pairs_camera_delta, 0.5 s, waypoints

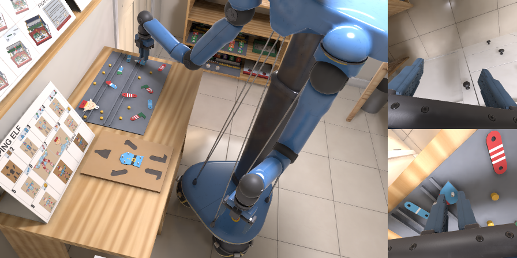R -266 -385 1749, -14 67 73, 75 56 -37, 20. L 145 328 1182, -15 68 72, 77 54 -35, 94. Base. Camera 1120, 13 -66 -74

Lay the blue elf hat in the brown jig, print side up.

R: position x=-3 y=+16 z=+16 | L: position x=+0 y=+0 z=+0 | base forward=+0 left=+0 turn_left=+0.0
